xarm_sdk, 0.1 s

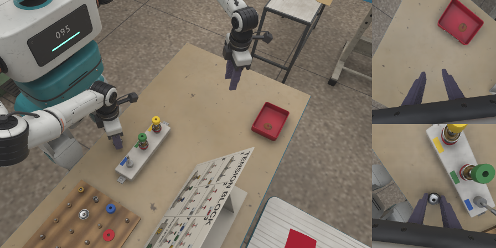R 316 -45 11, 0 0 -100, 83 -55 0, 33. L 534 338 130, 0 0 -100, 73 -68 0, 44. Base. Camera 801 -361 915, -30 48 -83, 82 58 3
right.set_servo_cartesian([316.1, -44.7, 11.5, -179.8, 0.2, 56.3])
right.set_gripper_position(219)
left.set_servo_cartesian([534.2, 338.2, 129.6, -180.0, -0.1, 47.3])
left.set_gripper_position(291)
base.move(0.0, 0.0, 0.0)

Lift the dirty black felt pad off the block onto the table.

right.set_servo_cartesian([315.3, -45.5, 5.9, -179.8, 0.2, 56.3])
right.set_gripper_position(176)
left.set_servo_cartesian([534.3, 337.9, 129.8, -180.0, 0.0, 47.3])
